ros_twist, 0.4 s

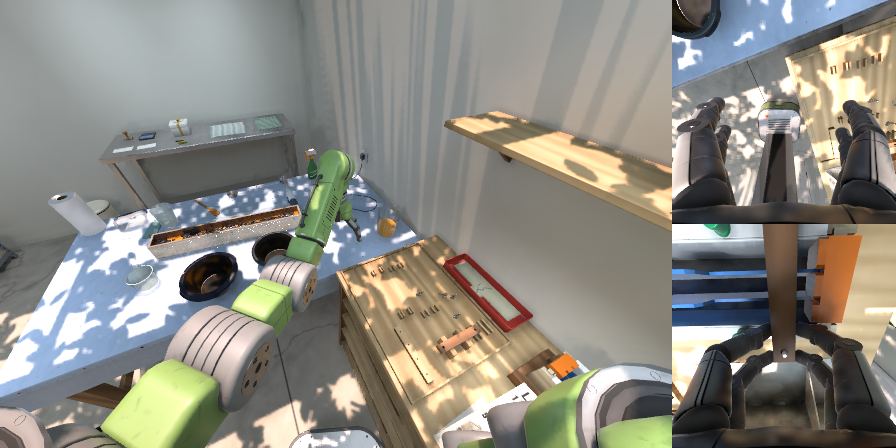R 14 -675 132, 0 0 -100, -94 -35 0, 20, tips 18 -18 146, 18 18 146, -18 18 146, -18 -18 146. L 635 -38 293, 0 0 -100, 0 -100 0, 126, tips 18 74 147, 18 -74 147, -18 -74 147, -18 74 147. Base. Camera 116 -8 834, 73 -4 -68, -6 -100 0

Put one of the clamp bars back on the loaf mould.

right_twist: {linear: {x: 0.000, y: 0.002, z: -0.008}, angular: {x: 0.00, y: 0.00, z: 0.00}}
right_gripper: {position: 0.005}
right_thumb: {thumb_x: 0.000, thumb_y: 0.000, thumb_z: 0.000}
right_index: {index_x: 0.000, index_y: 0.000, index_z: 0.000}
right_middle: {middle_x: 0.000, middle_y: 0.000, middle_z: 0.000}
right_ring: {ring_x: 0.000, ring_y: 0.000, ring_z: 0.000}
left_twist: {linear: {x: 0.000, y: 0.000, z: 0.000}, angular: {x: 0.00, y: 0.00, z: 0.00}}
left_gripper: {position: 0.126}
left_thumb: {thumb_x: 0.000, thumb_y: 0.000, thumb_z: 0.000}
left_index: {index_x: 0.000, index_y: 0.000, index_z: 0.000}
left_middle: {middle_x: 0.000, middle_y: 0.000, middle_z: 0.000}
left_ring: {ring_x: 0.000, ring_y: 0.000, ring_z: 0.000}
cmd_vel: {linear: {x: 0.000, y: 0.000}, angular: {z: 0.000}}
